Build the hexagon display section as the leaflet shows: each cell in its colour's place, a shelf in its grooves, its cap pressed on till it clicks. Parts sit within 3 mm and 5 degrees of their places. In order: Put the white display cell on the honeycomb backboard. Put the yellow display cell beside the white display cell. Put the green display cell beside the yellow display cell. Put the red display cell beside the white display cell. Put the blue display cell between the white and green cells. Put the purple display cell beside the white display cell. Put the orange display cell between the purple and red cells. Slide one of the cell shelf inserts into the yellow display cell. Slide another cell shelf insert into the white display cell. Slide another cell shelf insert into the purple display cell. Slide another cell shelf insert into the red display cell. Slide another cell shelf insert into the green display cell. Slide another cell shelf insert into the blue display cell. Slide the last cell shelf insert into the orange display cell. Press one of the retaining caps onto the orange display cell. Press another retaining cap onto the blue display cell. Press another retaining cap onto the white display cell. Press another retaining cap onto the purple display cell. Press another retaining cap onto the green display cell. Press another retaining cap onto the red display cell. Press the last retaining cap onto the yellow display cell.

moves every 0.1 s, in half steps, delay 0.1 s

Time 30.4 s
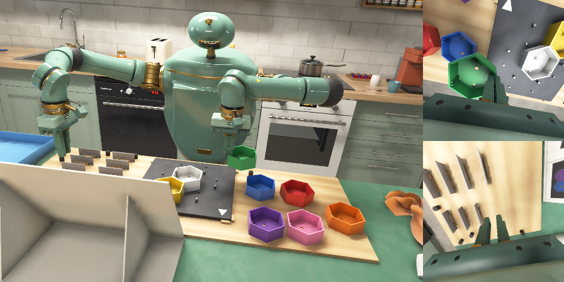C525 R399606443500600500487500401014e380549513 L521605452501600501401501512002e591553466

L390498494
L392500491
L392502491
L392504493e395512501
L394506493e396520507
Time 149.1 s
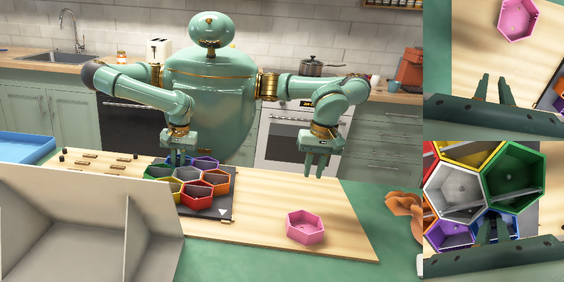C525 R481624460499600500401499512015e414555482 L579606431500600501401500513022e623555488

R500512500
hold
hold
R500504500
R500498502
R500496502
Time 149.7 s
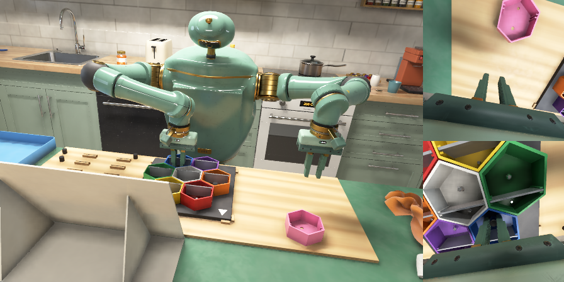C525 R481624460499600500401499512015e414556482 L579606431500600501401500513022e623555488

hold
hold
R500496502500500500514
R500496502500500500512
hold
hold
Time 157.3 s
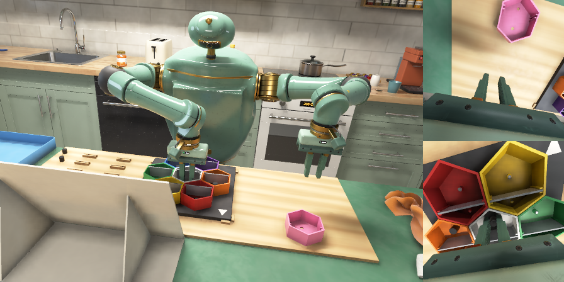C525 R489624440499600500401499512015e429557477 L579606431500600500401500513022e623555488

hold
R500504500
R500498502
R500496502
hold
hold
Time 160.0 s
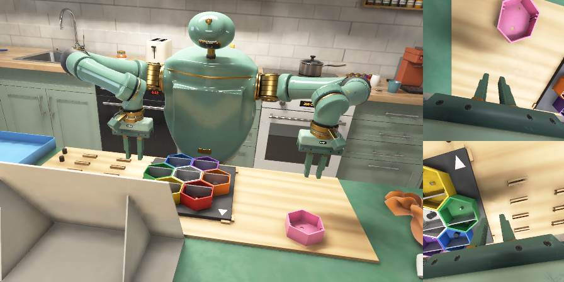C525 R445612453500600499401500512027e392549498 L579606431500600501401500513022e623555488

R401504530
R401504529
R401506529
R401506529e461512571
R399508529e465516571
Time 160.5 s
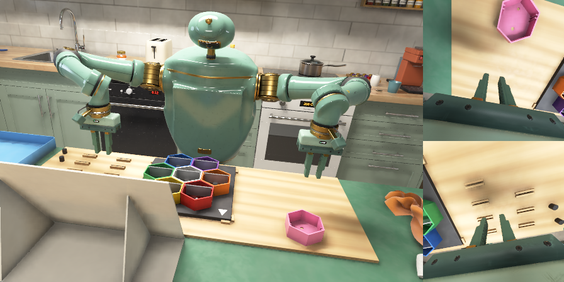C525 R421613460500600499401500512027e376552517 L579606431500600501401500513022e623555488

R399510529e470520568
R401514529e474524566
R405516528e479526561
R409520528e484526552
R424520522
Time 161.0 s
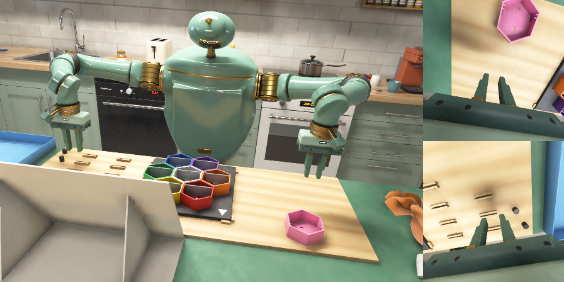C525 R392617469500600500401500512027e368558536 L579606431500600501401500513022e623555488

R442522517
R461524511
R477522507
R488512503
R496504502
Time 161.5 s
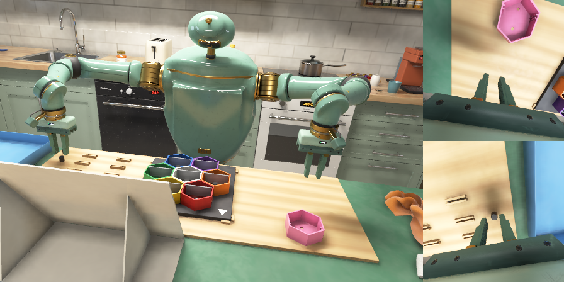C525 R380623473499600500401499512027e366563543 L579606431500600501401500513022e623555488

hold
hold
R500510500
R500520502
R500520502
R500516500
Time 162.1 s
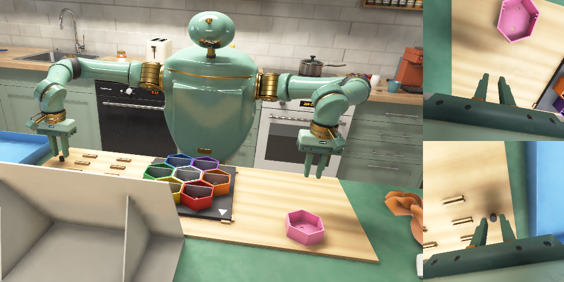C525 R380625473499600500401499512027e366564543 L579606431500600501401500513022e623555488

R500512500
R500508500
hold
hold
hold
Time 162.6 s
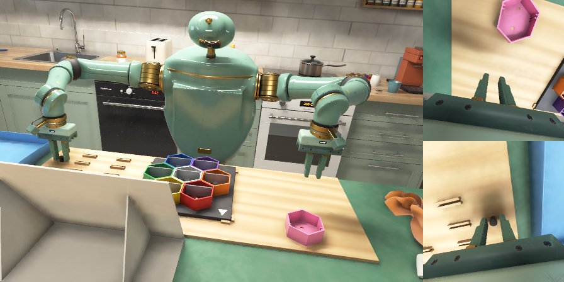C525 R380628473499600500401499512027e366565543 L579606431500600501401500513022e623555488

R500500502500502500473
hold
hold
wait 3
R500492500
R502484500
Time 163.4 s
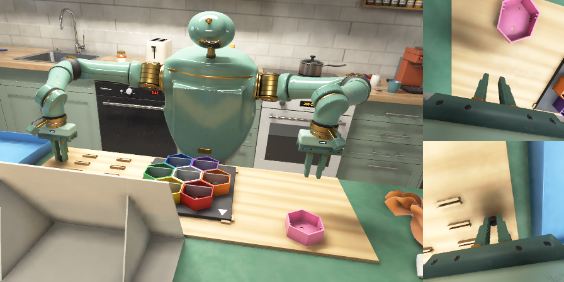C525 R380628473499600500401499513015e366565543 L579606431500600501401500513022e623555488

R512472500
R526464499
R548464496
R568466494
R588470491
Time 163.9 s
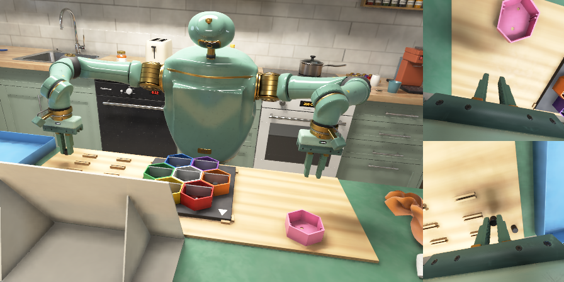C525 R387620472499600500401499513015e367563541 L579606431500600501401500513022e623555488

R601474489500498498500
R605478489
R605482489e525470440
R607486489e532466432
R607486489e537474427
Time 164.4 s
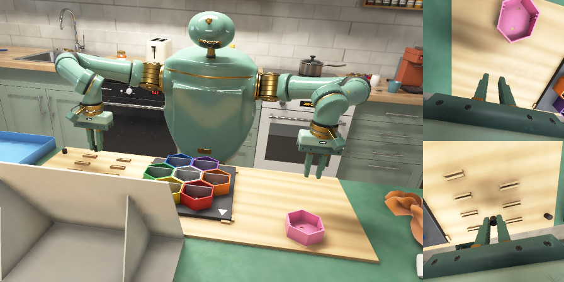C525 R415614468499600500401499512015e371556528 L579606431500600501401500513022e623555488

R609488488e543480424
R609492488
R609492488
R609492486
R609494488
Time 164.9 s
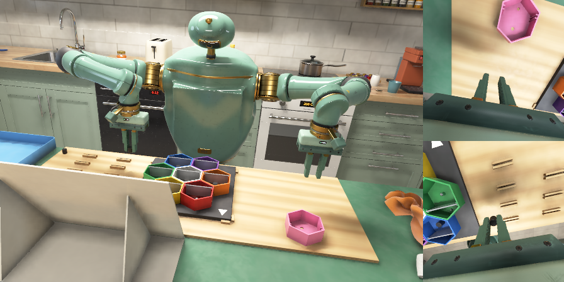C525 R444612465499600500401499512015e384550507 L579606431500600501401500513022e623555488

R607496489
R607498487
R609500486
R609500488
R609502488
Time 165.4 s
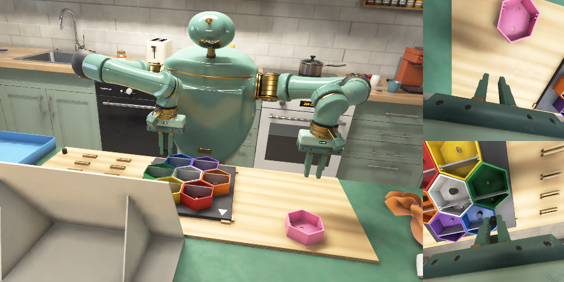C525 R474611461499600500401499512015e405548488 L579606431500600501401500513022e623555488

R609506486
R603508487
R583512490
R562520492
R534526496
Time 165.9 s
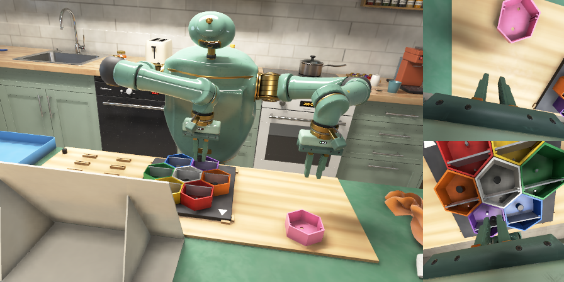C525 R500613458499600500401499512015e430550478 L579606431500600501401500513022e623555488

R512528499
R500526500500500500500
R498520500
R500510500
hold
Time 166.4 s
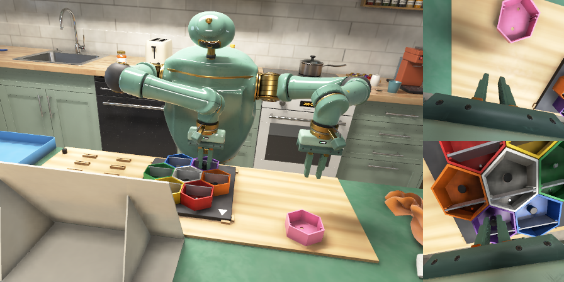C525 R502620457499600500401499512015e434554477 L579606431500600501401500513022e623555488

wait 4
R498498502
hold
hold
hold
R500504502
R500510504
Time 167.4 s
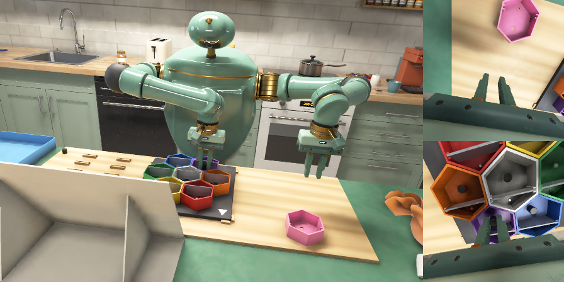C525 R502620457499600500401499512015e434555477 L579606431500600501401500513022e623555488

R500514502
R500516502
R500514502
R500512500
R500512500
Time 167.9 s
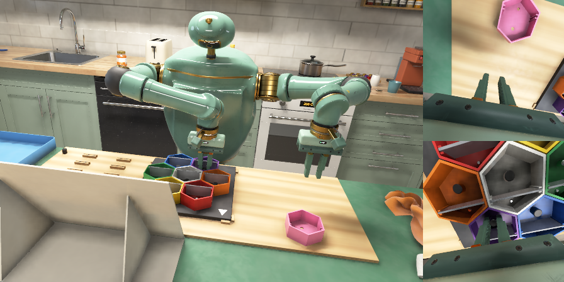C525 R502624458499600500401499512015e434557476 L579606431500600501401500513022e623555488

R500512500
R500512500
R500512500
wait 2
R500504500
R500498500
R500496500
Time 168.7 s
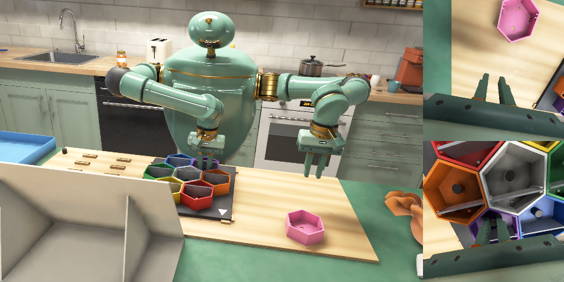C525 R502625458499600500401499512015e434557476 L579606431500600501401500513022e623555488

hold
hold
hold
R500496500498500500515
R500496500498500500512
hold
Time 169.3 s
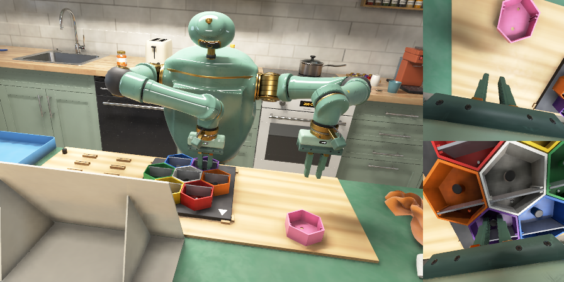C525 R502624458499600499401499512030e434557476 L579606431500600501401500513022e623555488

hold
R500498502
R500488502
R500474502
R498462502
R494456503
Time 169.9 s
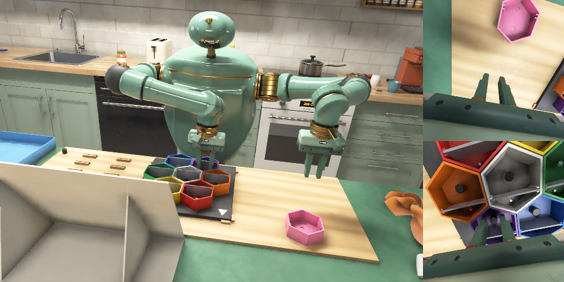C525 R502621458499600499401499512027e434555476 L579606431500600501401500513022e623555488

R473464507
R449472512
R422482518
R404488522
R398492523
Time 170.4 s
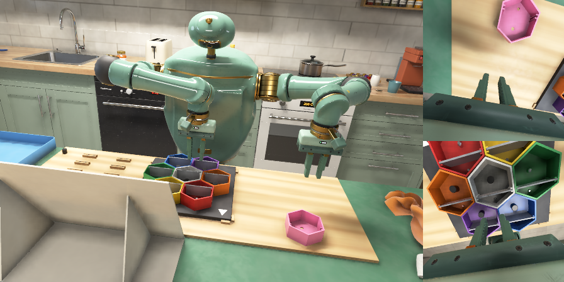C525 R492613460499600499401499512027e423550480 L579606431500600501401500513022e623555488

R396494523
R396496523
R396498523
R396498523
R396500523e422498572
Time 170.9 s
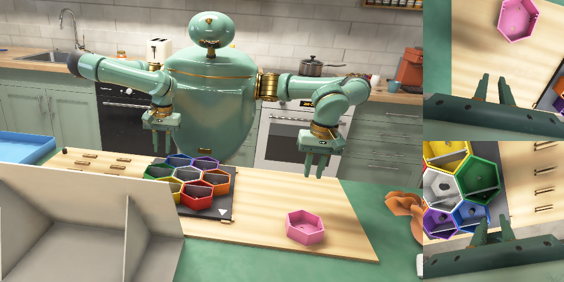C525 R464611466500600499401500512027e398549493 L579606431500600501401500513022e623555488

R396502525
R394502523
R394502523
R396504523
R396504523
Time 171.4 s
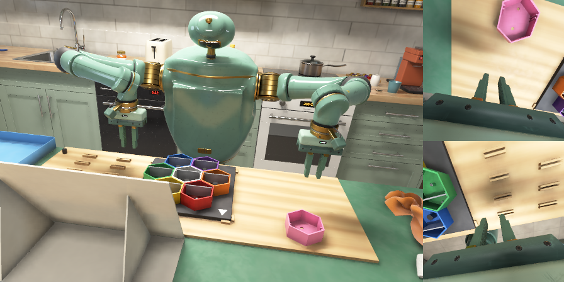C525 R436612473500600499401500512027e378551515 L579606431500600501401500513022e623555488

R396506523
R396508523
R396508523
R396510523
R396512523
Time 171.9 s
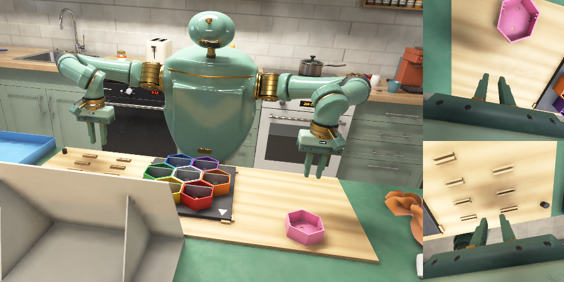C525 R408614479500600499401500512027e367560539 L579606431500600501401500513022e623555488

R398516523
R404518520
R421520516
R439520514
R457522509
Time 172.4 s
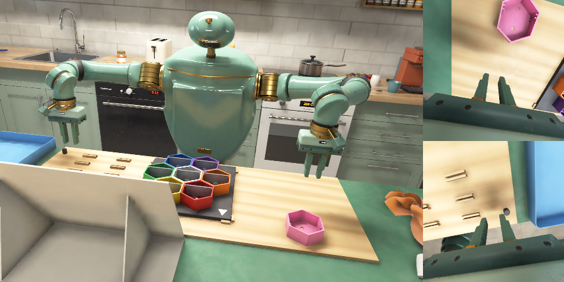C525 R382618485500600499401500512027e365569555 L579606431500600501401500513022e623555488

R473522507
R486514504
hold
hold
hold
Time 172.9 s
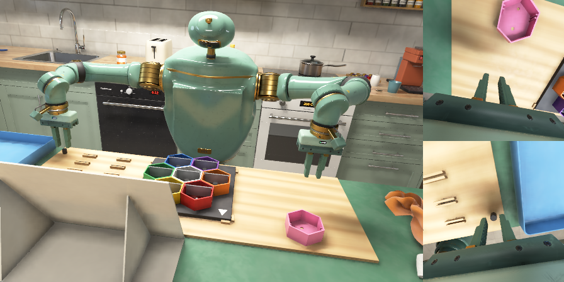C525 R376623486499600500401499512027e366571558 L579606431500600501401500513022e623555488

hold
hold
R502500500
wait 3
R500508504
R499518504
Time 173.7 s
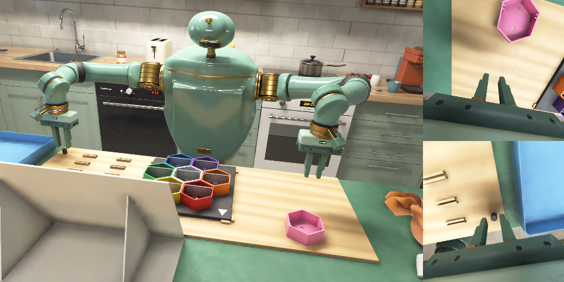C525 R376623486499600500401499512027e366571557 L579606431500600501401500513022e623555488

R499522504
R500518502
R500514500
R500510500
hold
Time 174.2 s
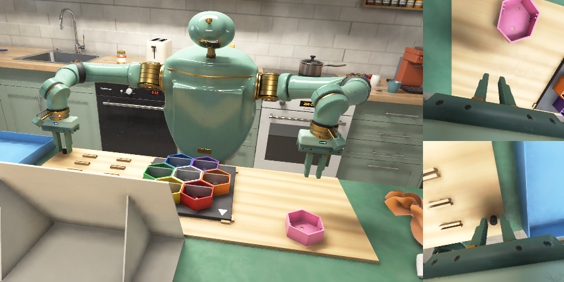C525 R376628487499600500401499512027e366571558 L579606431500600501401500513022e623555488

hold
hold
R500498502500500498473
hold
hold
hold
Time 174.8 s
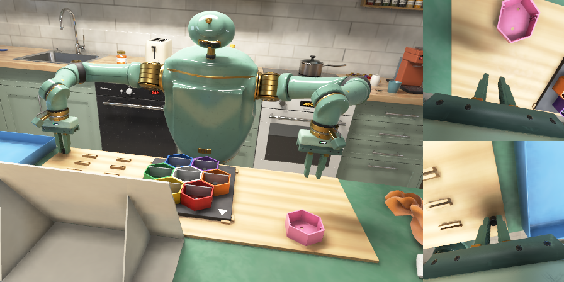C525 R376628487500600500401500512015e366572558 L579606431500600501401500513022e623555488

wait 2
R500494500
R502486500
R510472497
R521462491
R542460481500500502500
R563464472
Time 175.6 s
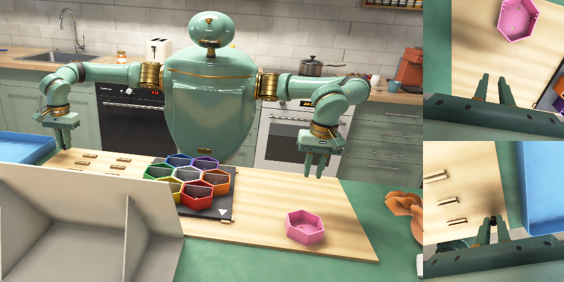C525 R378623486500600500401500512015e366570557 L579606431500600501401500513022e623555488

R582468464
R592472458e509454426 Le502500500
R597476456e518452419
R599480455e524454416
R601486453
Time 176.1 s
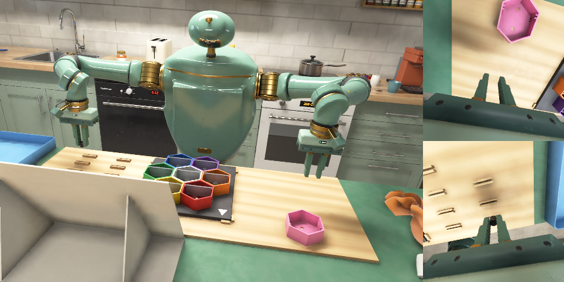C525 R400614475498600500401498512015e367560539 L579606431500600500401500513022e623555488

R599488453
R601490453
R601490453
R601494453
R601496453
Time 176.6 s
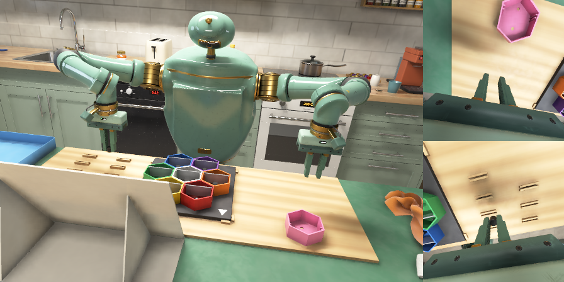C525 R427611462498600500401498512015e378552514 L579606431500600501401500513022e623555488

R601498453
R601500453e576488428
R599504453e580492434
R595508456e581502439
R578514464e568514451
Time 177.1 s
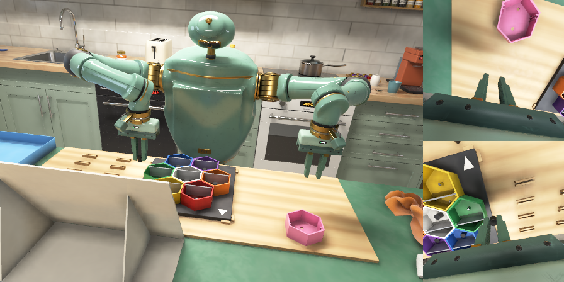C525 R455611449498600500401498512015e399549492 L579606431500600501401500513022e623555488

R555520473
R528526484
R509528495
R500526500
R498520500
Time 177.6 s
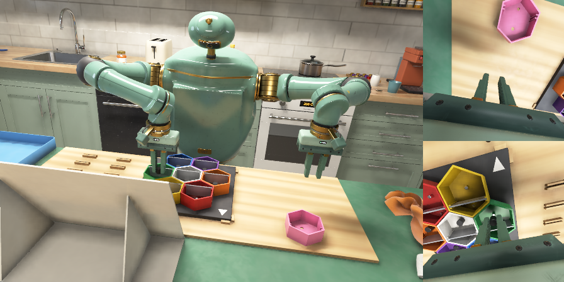C525 R468617443499600500401499512015e410553484 L579606431500600501401500513022e623555488

R498510500
hold
hold
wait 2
R500504502
R500508502
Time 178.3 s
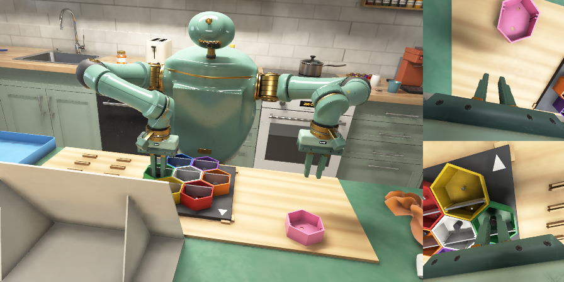C525 R467620443499600499401499512015e410555484 L579606431500600501401500513022e623555488

R500512502
R500514502
R500516500
R500514500
R500512500500500500500
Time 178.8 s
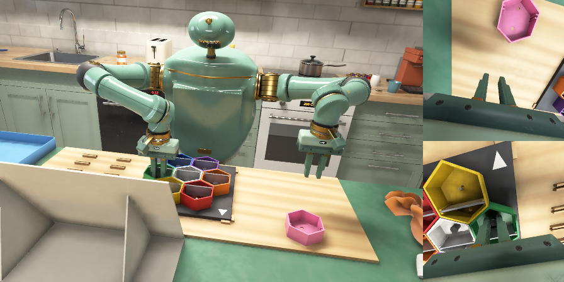C525 R467624443499600500401499512015e410557484 L579606431500600501401500513022e623555488

R500514502
hold
R500512500
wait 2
R500504500
R500498500
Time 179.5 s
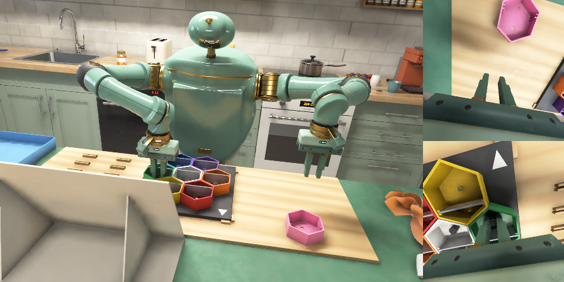C525 R467624443499600499401499512015e410557483 L579606431500600501401500513022e623555488

R500496500
hold
hold
hold
R500496500500500500514
R500496500500500500512
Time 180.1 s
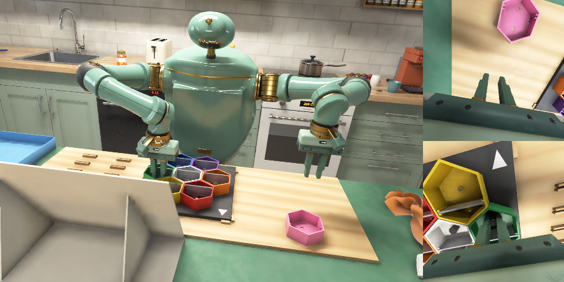C525 R467624443499600500401499512015e410557483 L579606431500600501401500513022e623555488

R500498502
hold
R500498502
R500488502
R500474502
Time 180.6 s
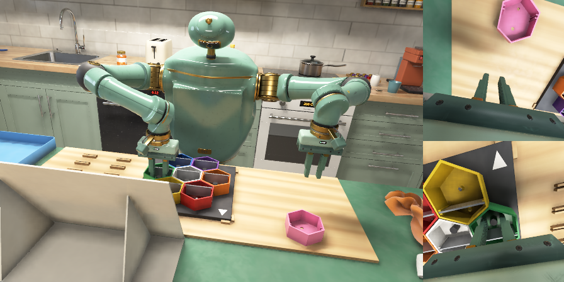C525 R467624443499600500401499512027e410557483 L579606431500600501401500513022e623555488

R500462502
R500458500500502500500
R497464492500514500500
R494474485500530500500
R492480471500544500500
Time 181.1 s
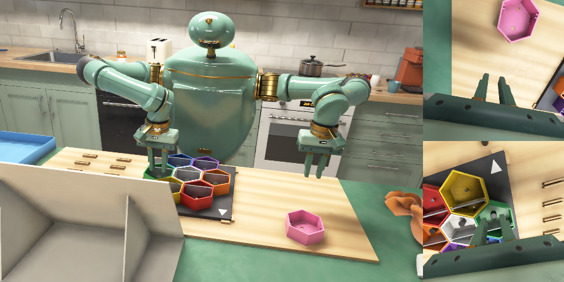C525 R467614442499600500402499520027e410552485 L579606431500600501401500513022e623555488

R489486461500556500500
R489492457500564500500
R486494455500570500500
R486496455500572500500
R488500453500572500500
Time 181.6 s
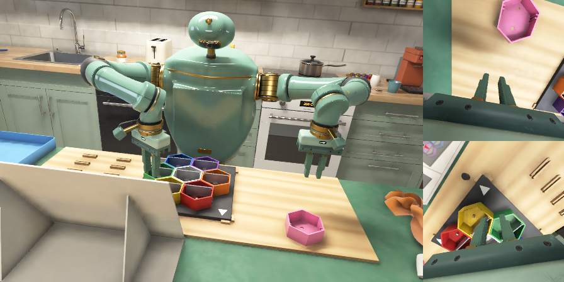C525 R464611430500600501429499571027e414552483 L579606431500600501401500513022e623555488

R488504455498572500500
R486504455498572500500
R486506455498570500500
R488510455500570500500
R488512455500572500500
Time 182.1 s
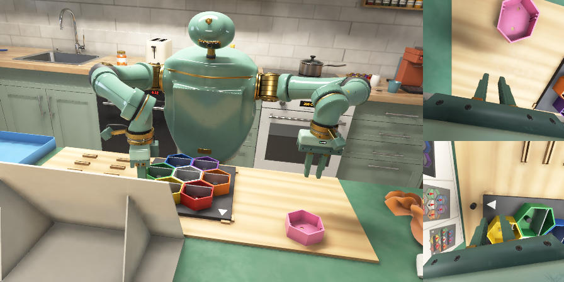C525 R460613418500600501490499599027e421556479 L579606431500600501401500513022e623555488

R489516457498572502500
R489520461498572502500
R490524467498570500500
R493524475498564500500
R496522484498556502500
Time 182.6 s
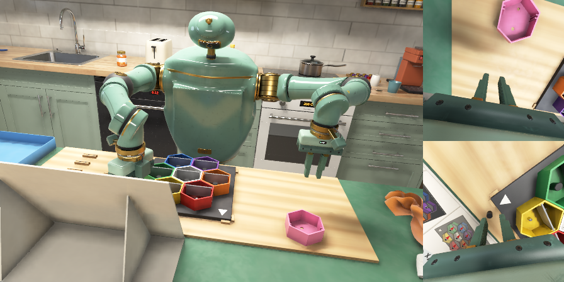C525 R457618407500600500555500584027e432562476 L579606431500600501401500513022e623555488

R497518492498546502500
R498514496500534500500
R500508498500518500500
hold
hold
